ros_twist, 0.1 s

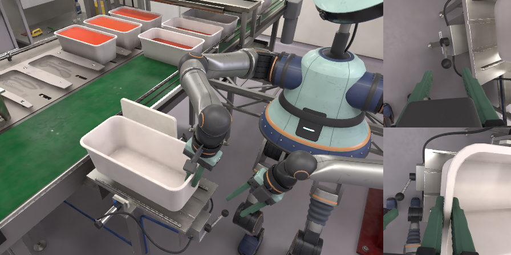R 533 -203 132, 0 -25 -97, 0 -97 25, 10. L 482 -86 52, 15 -53 -84, -9 -85 52, 46. Camera 977 72 727, -66 -41 -62, -53 85 0

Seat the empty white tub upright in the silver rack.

right_twist: {linear: {x: 0.000, y: 0.000, z: 0.000}, angular: {x: 0.00, y: 0.00, z: 0.00}}
right_gripper: {position: 0.000}
left_twist: {linear: {x: 0.000, y: 0.000, z: 0.000}, angular: {x: 0.00, y: 0.00, z: 0.00}}
left_gripper: {position: 0.046}
